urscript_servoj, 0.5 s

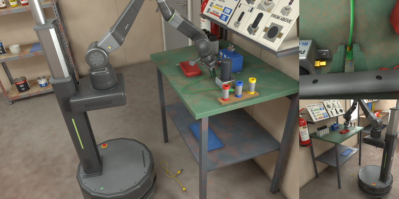R joints 1 53 78 10 30 -22, 679 -59 877, 33 8 -94, -22 98 0, 14. Torso joints 495. Base. Camera 249 -1279 1570, 4 84 -54, 99 -12 -11
servoj([0.0220, 0.9322, 1.3616, 0.1689, 0.5163, -0.3788])
rq_move(223)
set_torso([0.495])
set_base([0.000, 0.000, 0.0000])

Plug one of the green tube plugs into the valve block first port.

servoj([0.0248, 0.9316, 1.3618, 0.1698, 0.5176, -0.3821])
rq_move(255)
